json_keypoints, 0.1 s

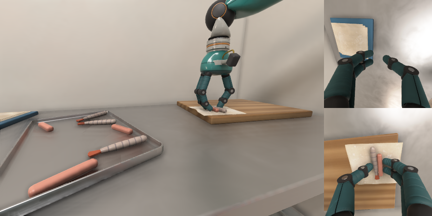R 492 -291 888, -1 -1 -100, 15 99 -1, 21, tips 0 -20 146, 12 18 147, -12 19 146. L 495 322 938, 24 0 -97, -97 1 -24, 21, tips 0 20 145, 12 -18 147, -12 -18 147. Base. Head -18 12. Camera 184 -29 957, 93 -30 -21, -31 -95 0
{"right": {"points": [493.3, -289.6, 1007.8, 488.9, -311.4, 888.1, 495.1, -270.5, 887.5], "thumb": [0.0, -19.9, 145.5], "index": [11.5, 18.3, 146.7], "middle": [-11.5, 18.8, 146.5]}, "left": {"points": [466.1, 322.2, 1054.8, 475.2, 322.6, 933.5, 514.9, 322.2, 943.3], "thumb": [0.0, 19.6, 145.3], "index": [11.5, -18.4, 146.6], "middle": [-11.5, -18.4, 146.7]}, "base": [0.0, 0.0, 0.000], "head": [-0.313, 0.209]}

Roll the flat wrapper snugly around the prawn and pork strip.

{"right": {"points": [495.6, -285.6, 1007.8, 491.4, -306.8, 888.1, 497.4, -266.8, 887.6], "thumb": [0.0, -19.3, 145.5], "index": [11.5, 18.2, 146.6], "middle": [-11.5, 18.4, 146.4]}, "left": {"points": [466.2, 322.2, 1054.8, 475.3, 322.7, 933.4, 515.0, 322.3, 943.2], "thumb": [0.0, 19.8, 145.3], "index": [11.5, -18.0, 146.1], "middle": [-11.5, -18.4, 147.0]}, "base": [0.1, -0.1, 0.000]}
